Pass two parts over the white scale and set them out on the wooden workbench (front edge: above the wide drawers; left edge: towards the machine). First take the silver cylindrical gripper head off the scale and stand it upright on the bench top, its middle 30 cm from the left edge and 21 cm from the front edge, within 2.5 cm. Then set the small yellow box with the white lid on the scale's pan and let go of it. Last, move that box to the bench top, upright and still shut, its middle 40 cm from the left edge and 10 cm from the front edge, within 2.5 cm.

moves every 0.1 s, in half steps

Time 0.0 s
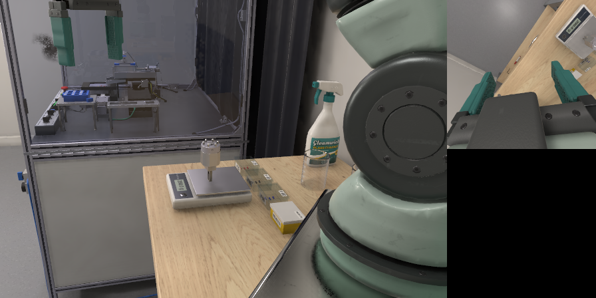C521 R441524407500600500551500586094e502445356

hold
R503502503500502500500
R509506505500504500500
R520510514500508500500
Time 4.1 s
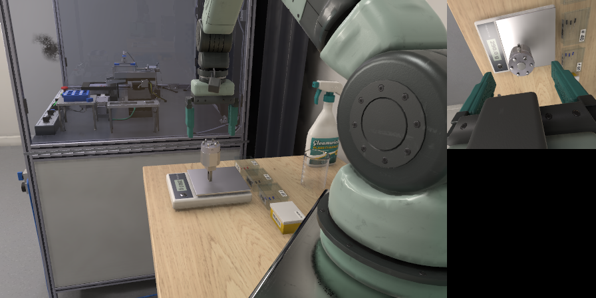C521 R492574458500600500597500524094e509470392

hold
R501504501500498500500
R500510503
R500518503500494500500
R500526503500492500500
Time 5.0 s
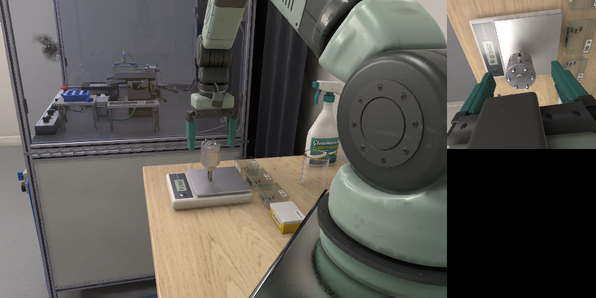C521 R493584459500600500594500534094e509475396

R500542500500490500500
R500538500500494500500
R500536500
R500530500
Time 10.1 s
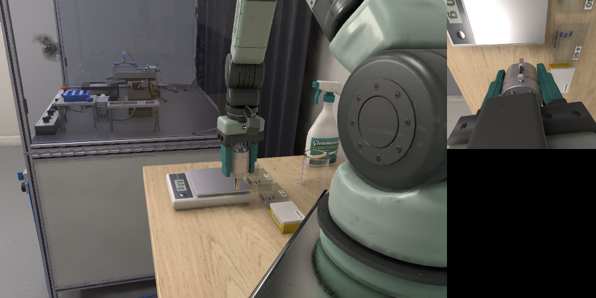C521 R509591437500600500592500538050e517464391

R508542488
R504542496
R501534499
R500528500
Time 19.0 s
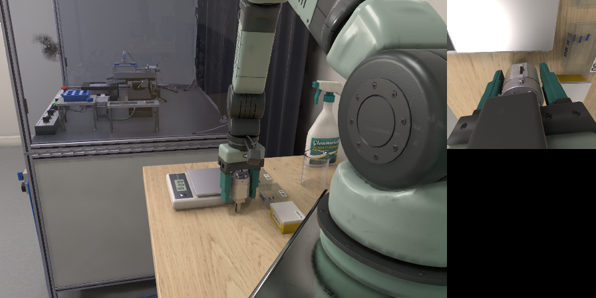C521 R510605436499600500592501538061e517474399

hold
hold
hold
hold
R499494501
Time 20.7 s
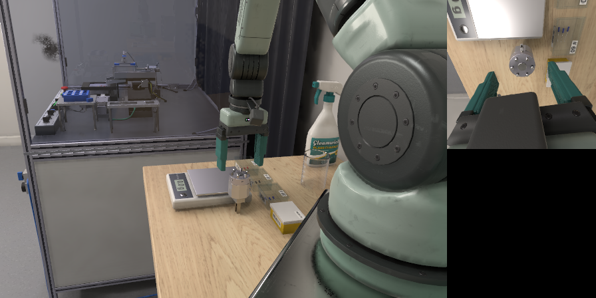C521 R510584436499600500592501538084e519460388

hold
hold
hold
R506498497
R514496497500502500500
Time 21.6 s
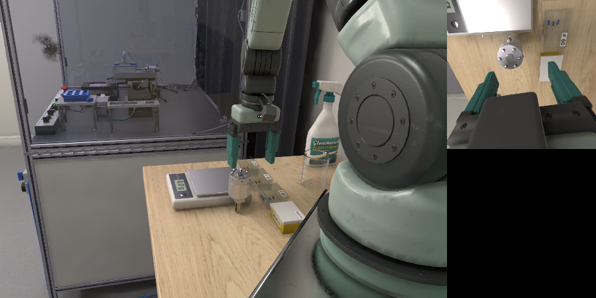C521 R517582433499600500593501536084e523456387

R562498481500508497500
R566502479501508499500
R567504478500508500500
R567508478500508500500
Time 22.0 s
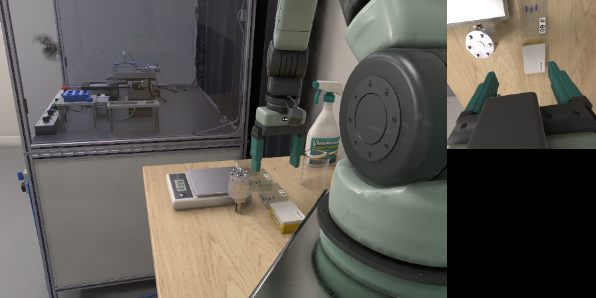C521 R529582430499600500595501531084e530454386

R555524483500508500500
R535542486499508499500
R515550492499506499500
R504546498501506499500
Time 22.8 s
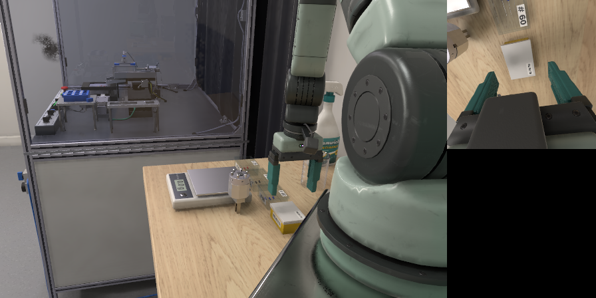C521 R539595426500600500597500523084e535461393

hold
R499506499
R499512499
R499522499
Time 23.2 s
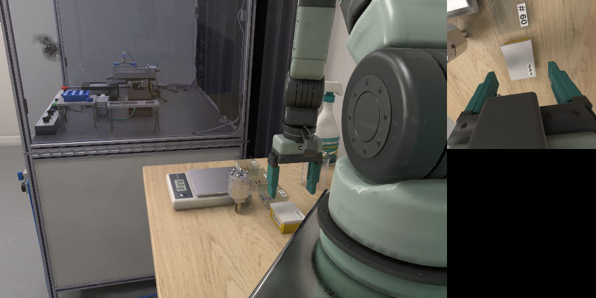C521 R539596426500600500597500523084e535462394

R500530500
R499536499
R497540500
R497542500
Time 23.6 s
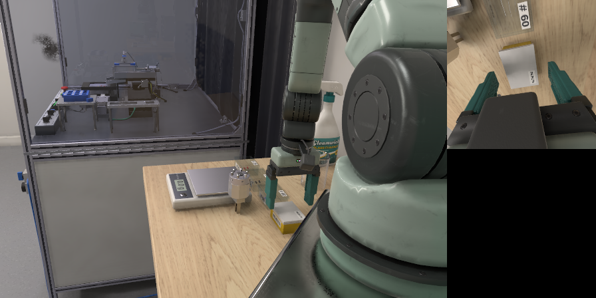C521 R538604426500600500597500523084e536467398

R499542499
R500540497501498499500
R500534497
R499524499
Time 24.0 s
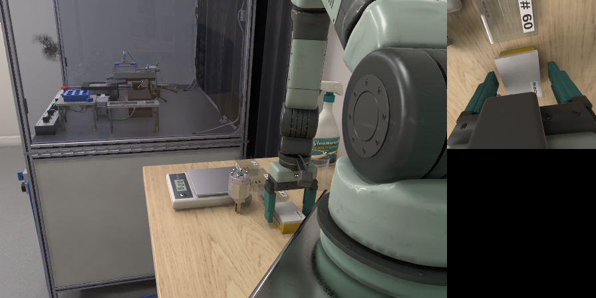C521 R538612425500600500597500524084e536474402

R499516499
R499508501
R500504500
R500500500
hold
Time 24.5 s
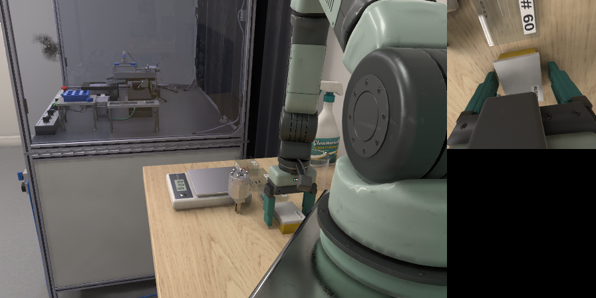C521 R538613425500600500597499524084e536476404

R500500500500500500497
R500500500
R500500500500500500497
hold
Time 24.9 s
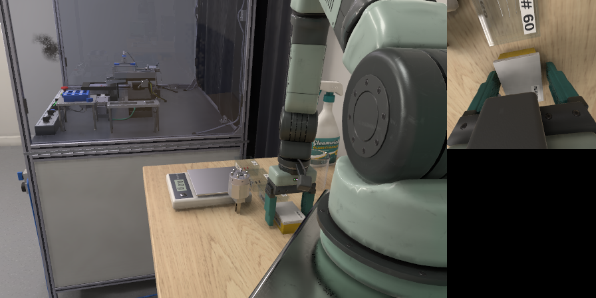C521 R538613425500600500597499524078e536476404

R500500500500500500497
hold
R500500500500500500497
hold
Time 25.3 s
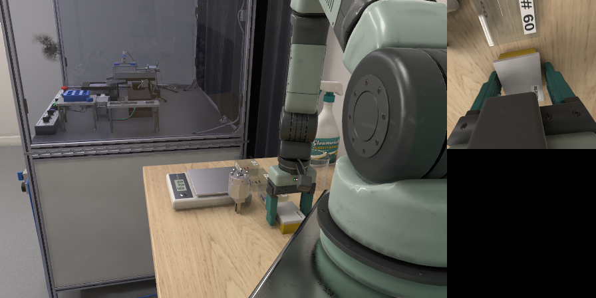C521 R538613425500600500597499524072e536476404

R500500500500500500497
hold
R500500500500500500497
hold
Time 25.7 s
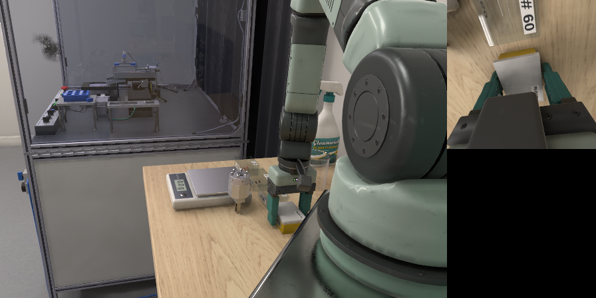C521 R538613425500600500597499524066e536476404

R500500500500500500497
hold
R500500500500500500497
hold
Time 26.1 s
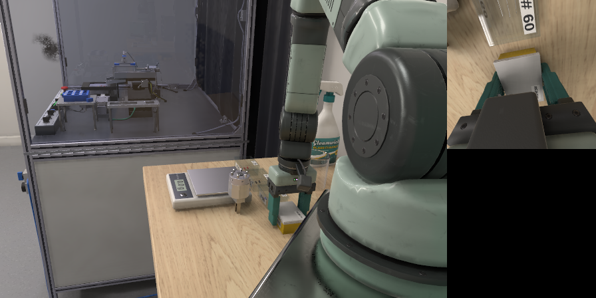C521 R538613425500600500597499524061e536476404

R500500500500500500497
hold
R500500500500500500497
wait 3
R500496500
R499494499
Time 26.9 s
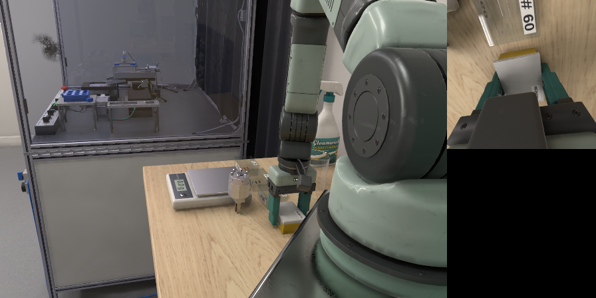C521 R538613425500600500597500524061e536476403

R499492499
R500492500
hold
hold
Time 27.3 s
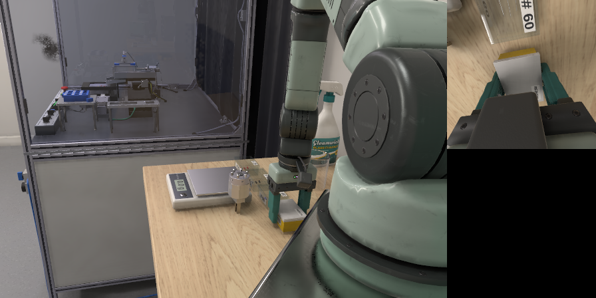C521 R538612425500600500597500524061e536475403

hold
R500494500
R500488500
R500478500
R500468500
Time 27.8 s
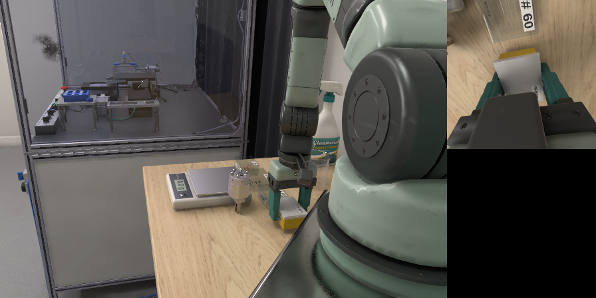C521 R538609425500600500597499524061e535472401

R500456500
R500448500
R500440503
R500432503
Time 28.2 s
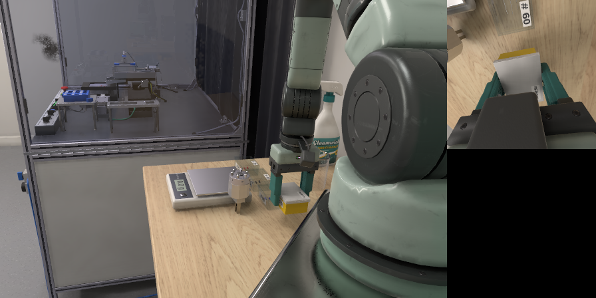C521 R538599425500600501597499524061e535464396

R499426501
R496424504
R479428519
R462438535
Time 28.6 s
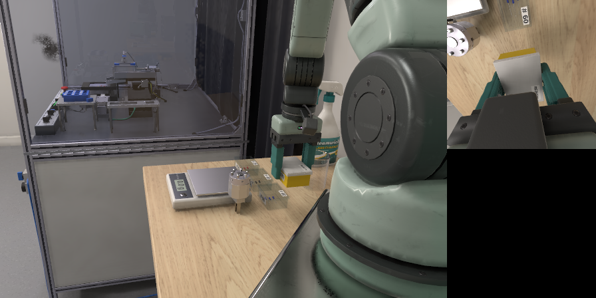C521 R536583427500600501597500524061e533454386

R444460549
R431482559499500501500
R426496562
R426498562
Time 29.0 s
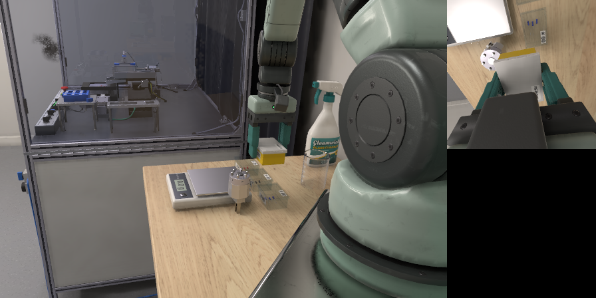C521 R523578439500600500597500524061e525456387

R426500562
R428500559
R428500562
R428504562
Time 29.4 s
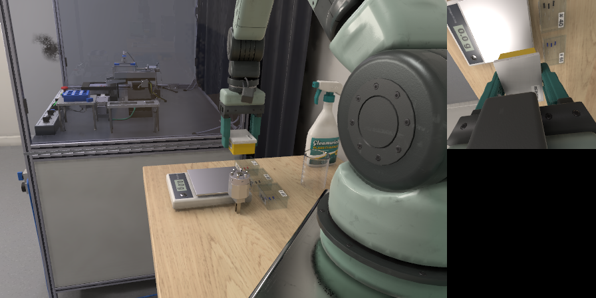C521 R510577450500600499597500524061e516465392

R438522554
R448540544
R464558529
R483566515
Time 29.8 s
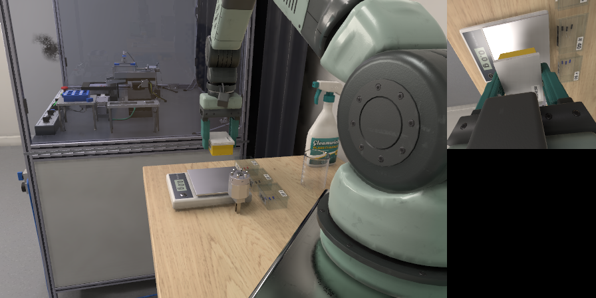C521 R497585462500600499597500524060e511477398

R497566506
R501558501
R501544501
R501536499
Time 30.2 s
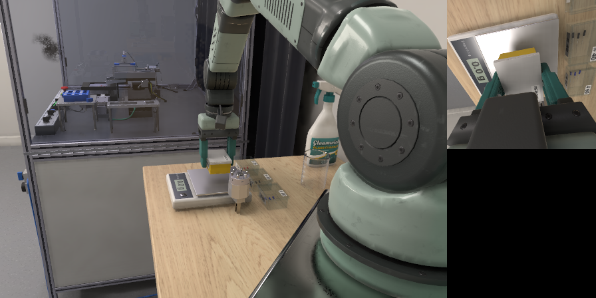C521 R497596462500600499597500524060e510485402

R503524500
R501516499
hold
hold
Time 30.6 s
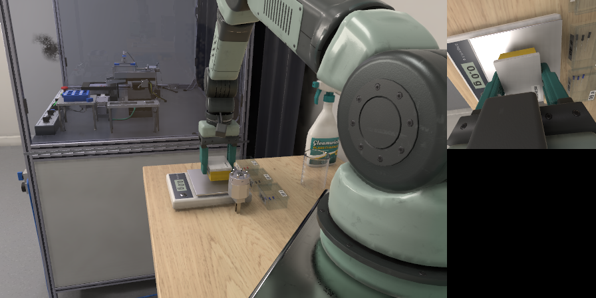C521 R497601462500600500597500524061e510488403

R500500500
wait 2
R500502500
hold
R500504500
hold
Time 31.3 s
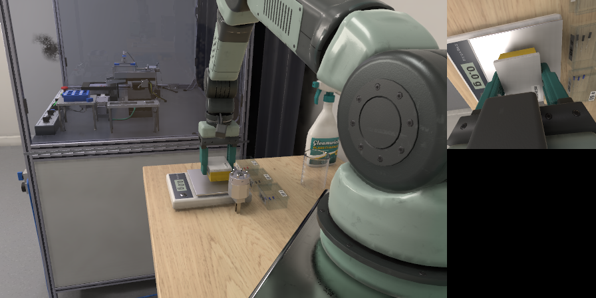C521 R497601462500600500597500524061e510488403

R500504500
R500504500
R500504500
R500502500
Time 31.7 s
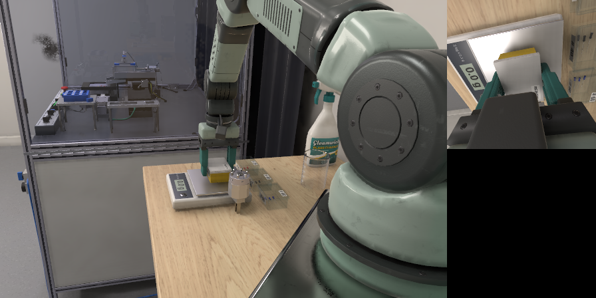C521 R497602462500600500597500524060e510489403

R500502500
R500502500
R500502500
R500502500
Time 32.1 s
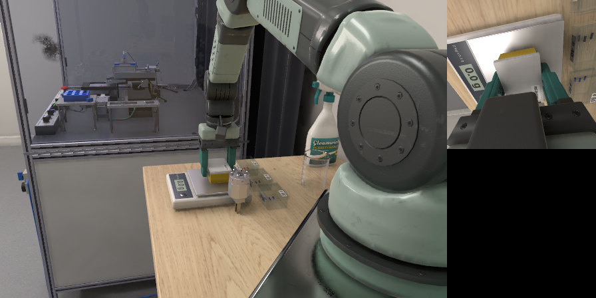C521 R497603462500600500597500524060e510489403

R500504500
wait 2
R500500500
hold
R500502500
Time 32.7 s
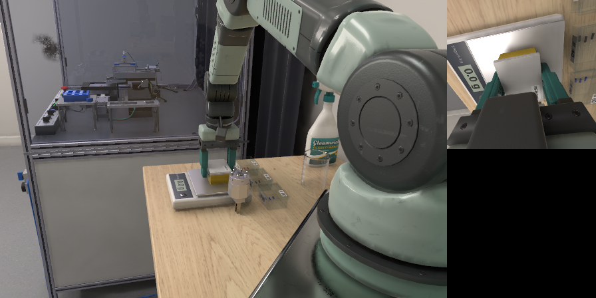C521 R497603462500600500597500524060e510489403

hold
R500502500
R500502500
R500504500
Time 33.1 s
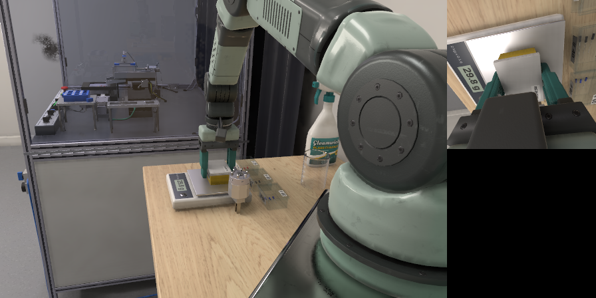C521 R497604462500600500597500524060e509490404

hold
R500500500
hold
hold
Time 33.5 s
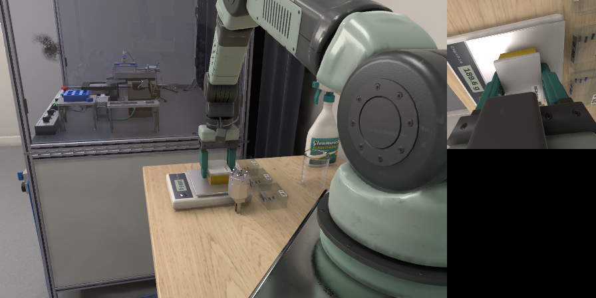C521 R497604462500600500597500524060e509490404

hold
hold
hold
R500500500500500500534
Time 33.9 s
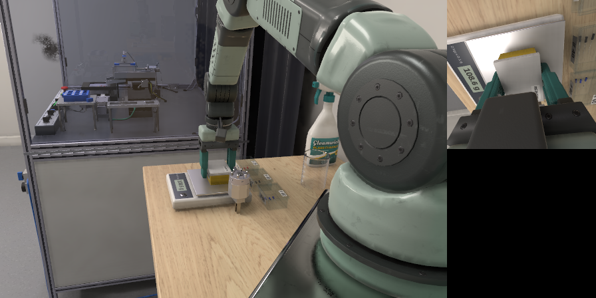C521 R497604462500600500597500524060e509490404

hold
hold
hold
hold
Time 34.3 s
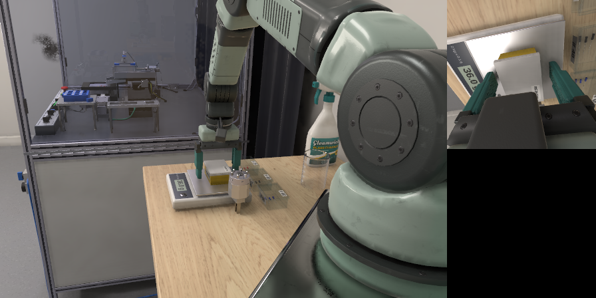C521 R497604462500600500597500524094e509490404

hold
hold
hold
hold
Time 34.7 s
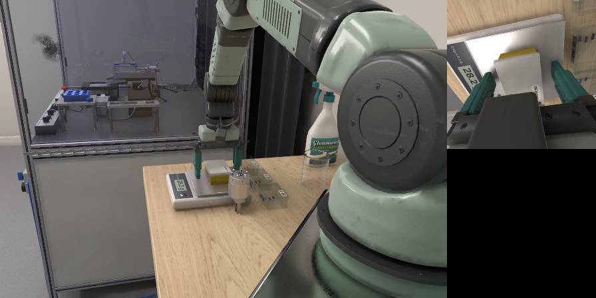C521 R497604462500600500597500524094e509490404

hold
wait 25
R500500500500500500497
hold
hold
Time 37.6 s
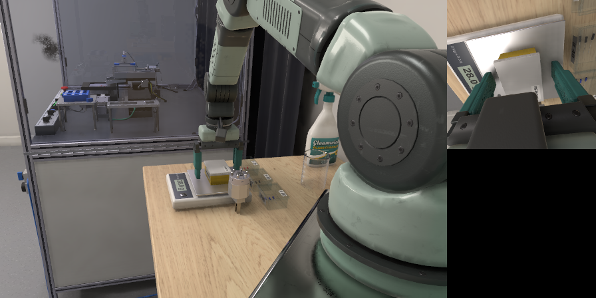C521 R497604462500600500597500524091e509490404

R500500500500500500497
hold
R500500500500500500497
hold
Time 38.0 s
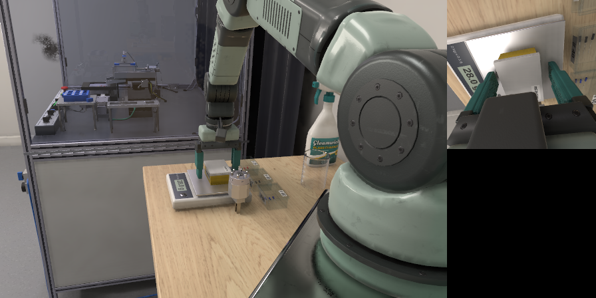C521 R497604462500600500597500524085e509490404

R500500500500500500497
hold
R500500500500500500497
hold
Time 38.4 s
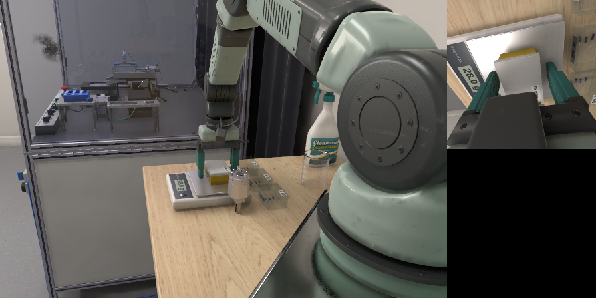C521 R497604462500600500597500524079e509490404

R500500500500500500497
hold
R500500500500500500497
hold
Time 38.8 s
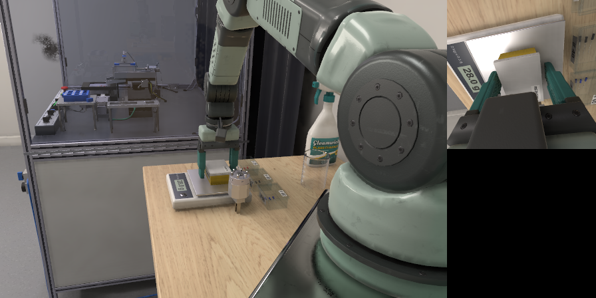C521 R497604462500600500597500524073e509490404

R500500500500500500497
hold
R500500500500500500497
hold
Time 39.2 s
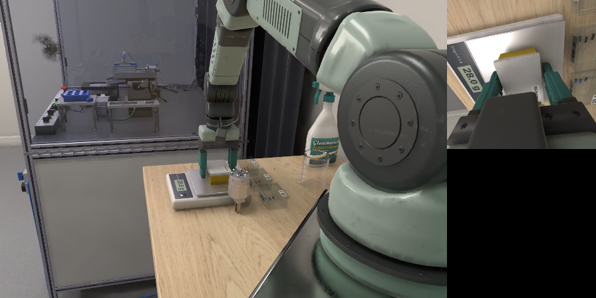C521 R497604462500600500597500524067e509490404

R500500500500500500497
hold
R500500500500500500497
hold
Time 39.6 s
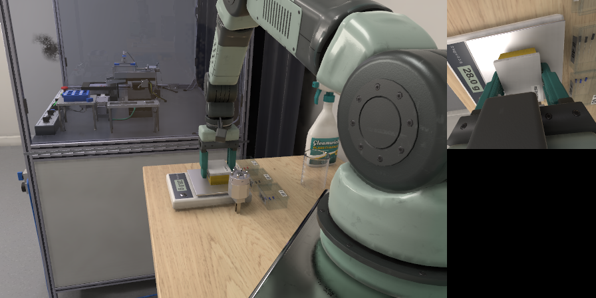C521 R497604462500600500597500524061e509490404

R500500500500500500497
hold
R500500500500500500497
hold
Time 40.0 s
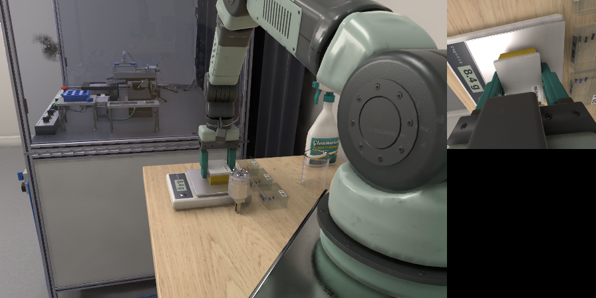C521 R497604462500600500597500524061e509490404

hold
hold
hold
R500494500
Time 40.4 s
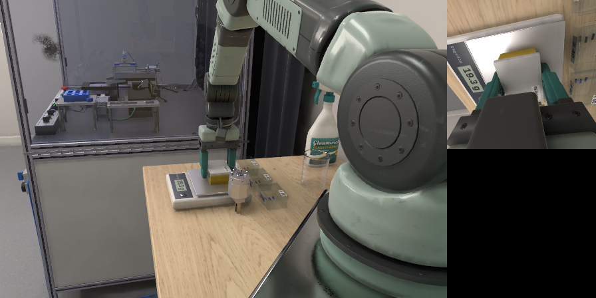C521 R497604462500600500597500524061e509490404

R499488499
R499476499
R500468500
R501456501
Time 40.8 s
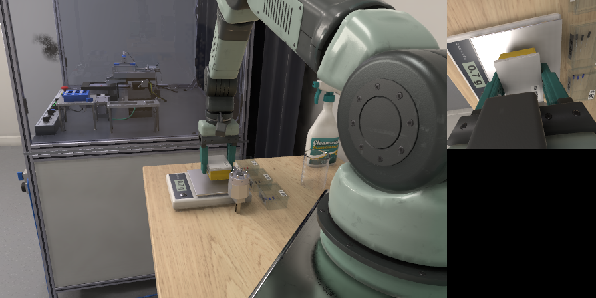C521 R497600462500600500597500524061e510487402

R501448501
R500440497
R500434492
R498434476
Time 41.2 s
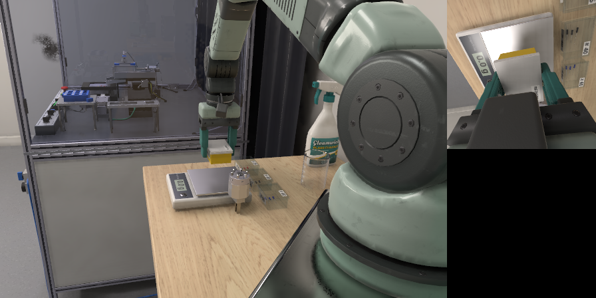C521 R497589462500600500597500524061e510478399

R496444455
R492466432
R489482415
R488494404
